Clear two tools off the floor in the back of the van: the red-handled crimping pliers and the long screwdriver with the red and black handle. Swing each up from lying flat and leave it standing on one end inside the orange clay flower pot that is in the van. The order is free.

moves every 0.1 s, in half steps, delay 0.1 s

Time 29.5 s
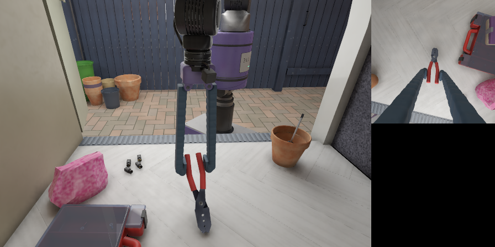C528 R505603372500600500401500484057e532446464

R525428448
R536420460497502500500
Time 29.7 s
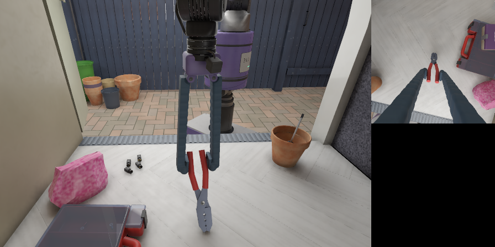C528 R507597368500600501401500484057e534450463

R552418491497506500500
R562424523498510499500
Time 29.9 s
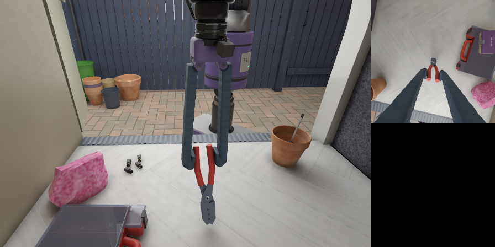C528 R512588363500600500401500485057e537450462

R568430550498512499500
R569438561501514498500
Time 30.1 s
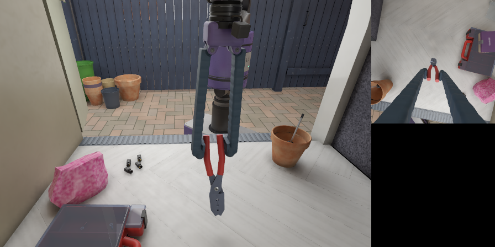C528 R519580366499600498401499489057e541437465

R570446569504514498500
R569452574505514497500
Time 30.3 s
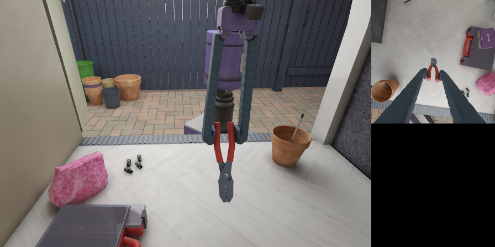C528 R525576371499600497400499493057e545422469

R566450577505514497500
R563446577504512498500
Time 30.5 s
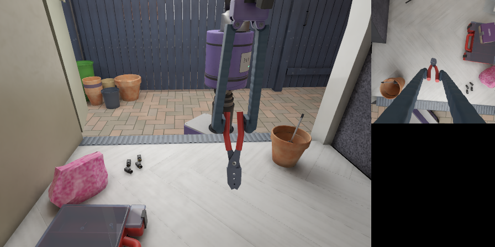C528 R534570381499600498400499500057e550411474

R564452573504512498500
R570458572504512498500
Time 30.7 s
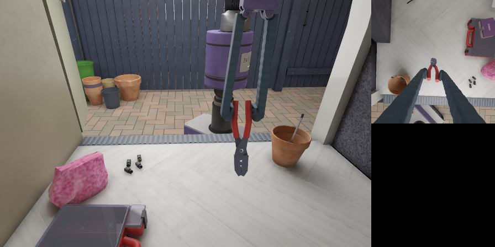C528 R541565389499600497400499504057e554401479

R571462573505512497500
R575462576504512498500
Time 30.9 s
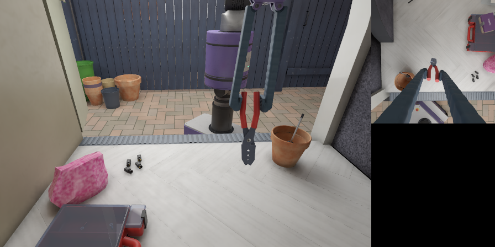C528 R549561396499600498400499509057e559393484

R577460576503512497500
R581462574503512497500
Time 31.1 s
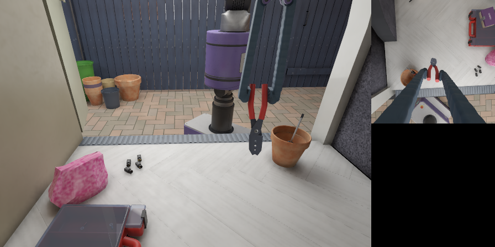C528 R557557405499600498401499514057e563385490

R578466571504512498500
R578472569504512498500
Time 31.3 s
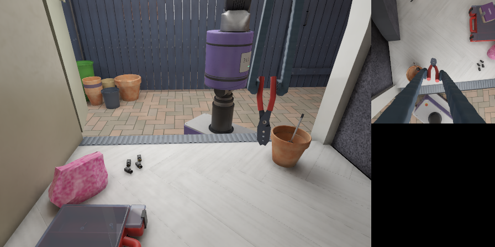C528 R566554413499600498402499518057e568379496

R584474565503512497500
R589476562503512497500
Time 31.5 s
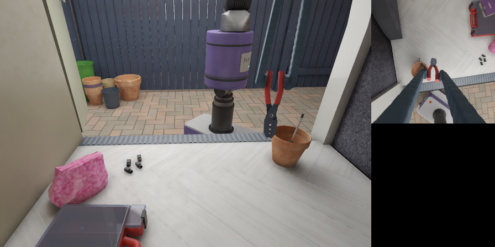C528 R575551420499600498403499523057e573374501

R591482556503510497500
R591488551504508498500
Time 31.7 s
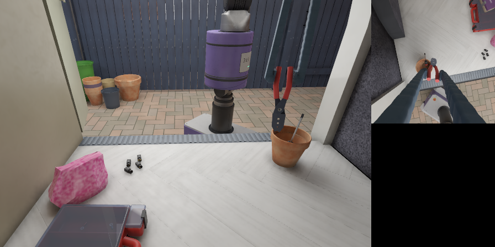C528 R585549426499600498404499527057e578370505

R582492543
R568492531503502497500
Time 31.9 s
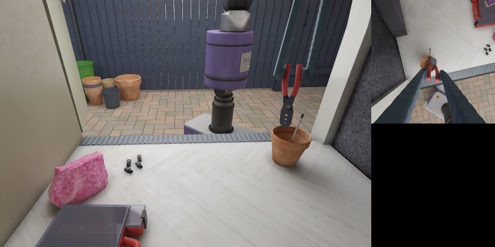C528 R595549431498600499404499530057e584368509

R550494521
R535494514
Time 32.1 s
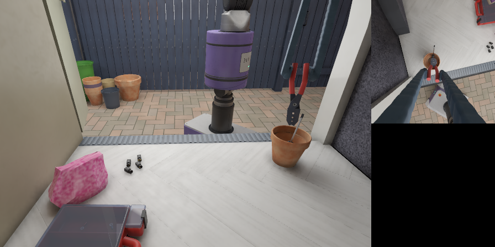C528 R602549434498600500405499530057e588367510

R518494507500500497500
hold
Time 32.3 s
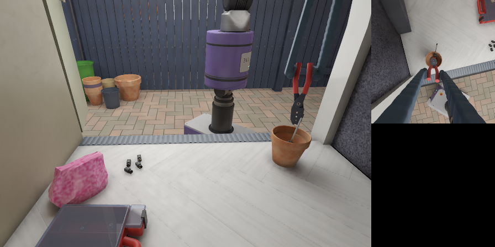C528 R605549436499600500405499530057e590367511

R499494502
hold
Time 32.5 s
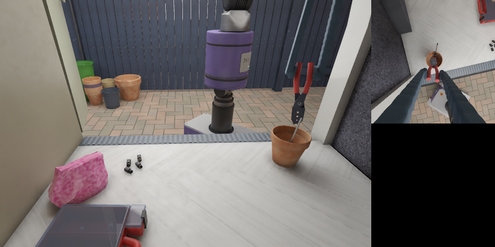C528 R605549436500600500405500530057e590366511

R500498503
R504512511506500500500
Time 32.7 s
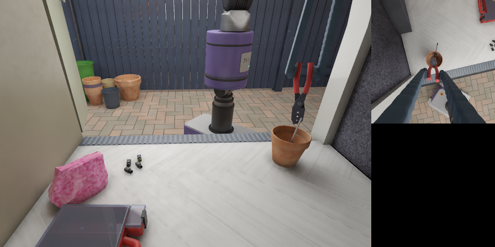C528 R605549436500600500405500530057e590366511

R507530519511500496500
R506554515511500496500
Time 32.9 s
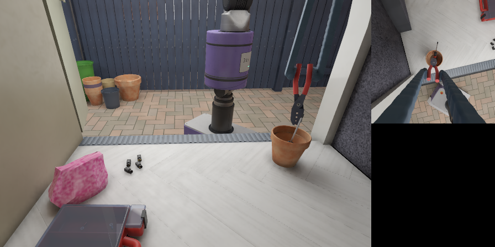C528 R606551437500600503405499530057e590367510

R501568511505500497500
R499576504501500498500
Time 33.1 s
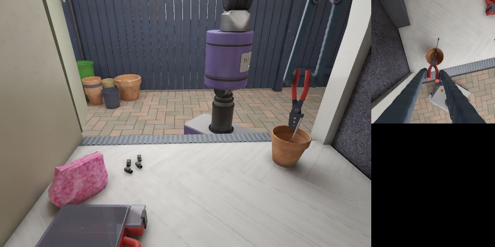C528 R606558439502600507405499530057e590372505

R498578499
R498580493
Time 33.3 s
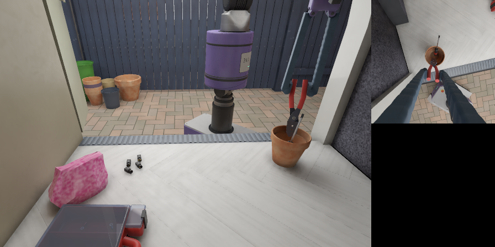C528 R606567439502600508405500530057e591377499

R498578493
R498560496
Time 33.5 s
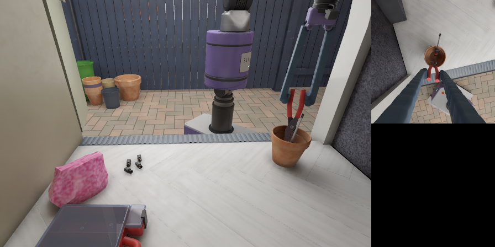C528 R606577438502600508405499530057e592382494

R498542496
R498522496
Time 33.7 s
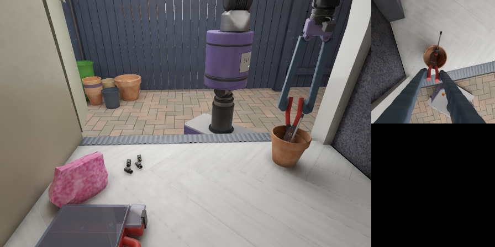C528 R606582438502600508405499530057e592388489

R497512497
hold
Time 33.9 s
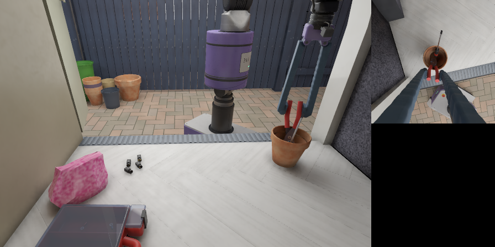C528 R606586437502600508405500530057e593390488

hold
hold
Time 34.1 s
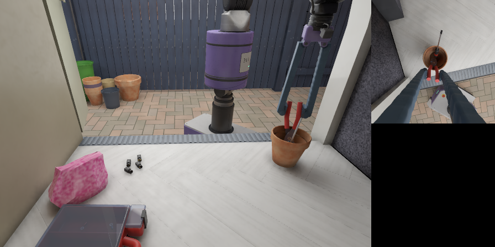C528 R606587437502600508405500530057e593391487

hold
R500496500
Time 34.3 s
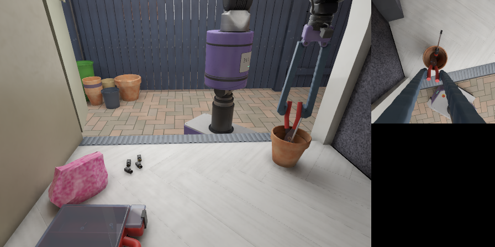C528 R606587437502600507405500530057e593390487

R500500500
R500504500
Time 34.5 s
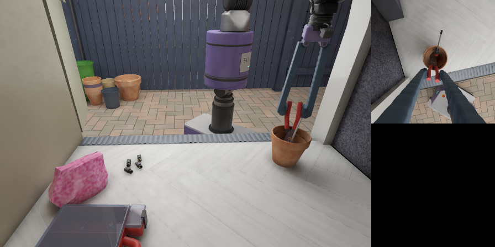C528 R606587437502600508405500530057e593391487

R499506502
R499506502
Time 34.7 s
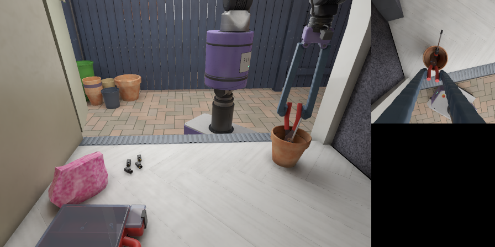C528 R606588437502600508405500530057e593391487

R499506502
R499504502
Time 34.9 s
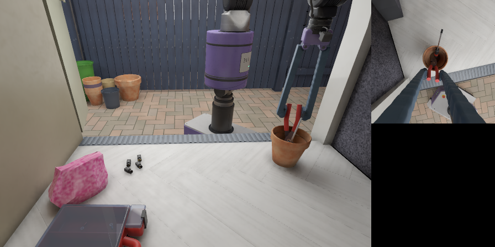C528 R606590437502600507405500530057e593392486

R499496502
hold
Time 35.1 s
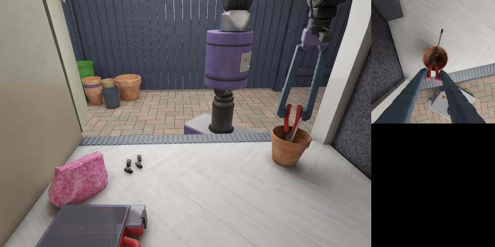C528 R606590437502600507405500530057e593392486

hold
hold
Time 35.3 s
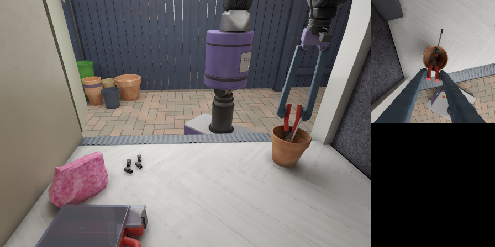C528 R606590437502600507405500530057e593392486

hold
hold
R499496502500500500540
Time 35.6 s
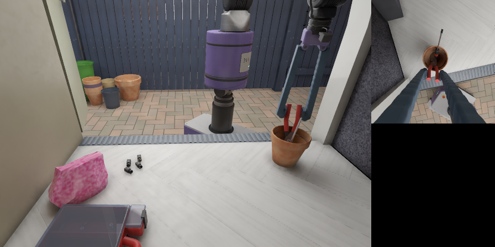C528 R606590437502600507405500530057e593392486

R499496502500500500540
R499496502500500500540
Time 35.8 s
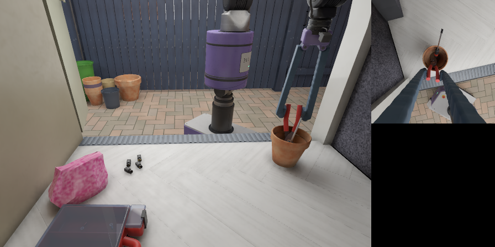C528 R606590437502600507405500530071e593392486

R499496502500500500523
hold
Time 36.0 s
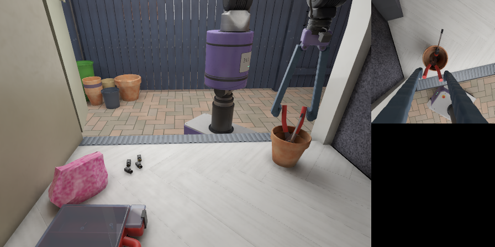C528 R606590437502600507405500530106e593392486

hold
R500494500
R502480501
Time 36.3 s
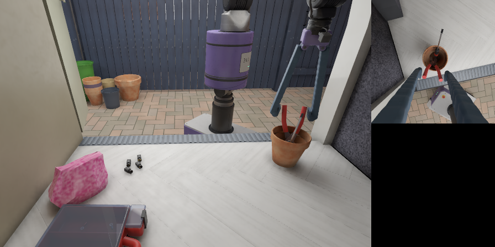C528 R606590437502600507405500530107e593392486

R503460503
R503434505
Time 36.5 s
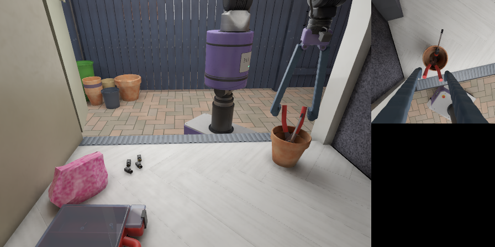C528 R606589437502600507405500530107e593391486

R503414505
R503400505
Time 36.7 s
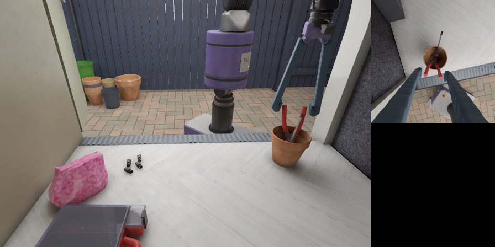C528 R606582437502600507405500530107e593387490

R499398507503500500532
R494402513
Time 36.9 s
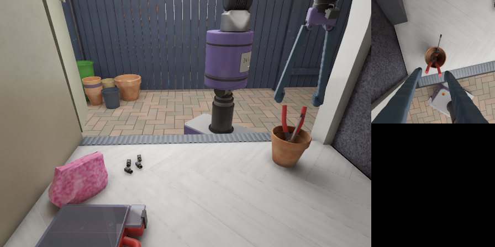C528 R607572438502600506405500530107e592380496

R488404524503500500540
R487418531503500500540
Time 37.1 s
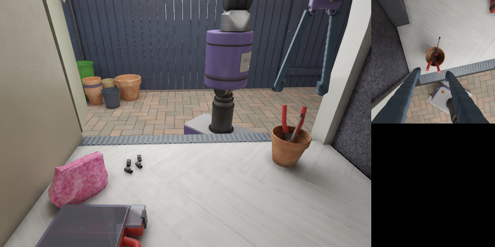C528 R606561439502600507405500530131e590374502

R489438532
R490466521
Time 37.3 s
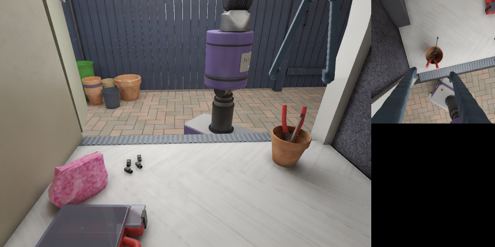C528 R605552442503600507405501530165e589368508

R495486509
hold
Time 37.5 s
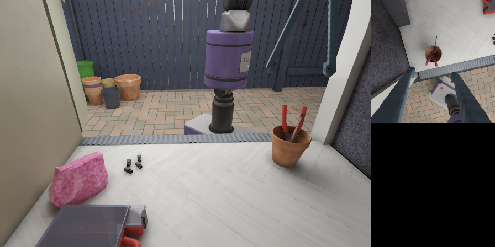C528 R604548445503600507405500530171e588365512

hold
hold
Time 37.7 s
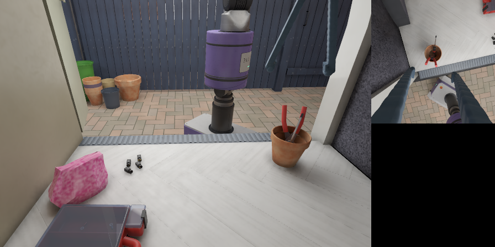C528 R604548445503600507405500530171e588366512

hold
hold
